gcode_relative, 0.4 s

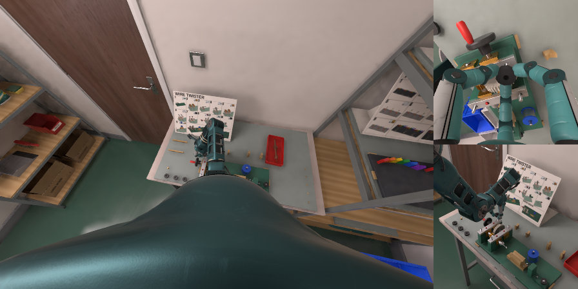R 469 99 146, 0 0 -100, 52 -85 -1, 22, tips 0 -20 151, 17 10 151, -16 9 152. Base. Camera 97 4 919, 50 3 -87, 7 -100 0

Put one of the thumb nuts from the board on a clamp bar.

G91 G1 X0.3 Y-2.0 Z-0.6 A0.0 B0.0 C0.0 S7.6
M100 (thumb) 0.0 2.0 -1.1
M100 (index) -2.1 -1.0 -1.0
M100 (middle) 1.0 0.0 -1.0
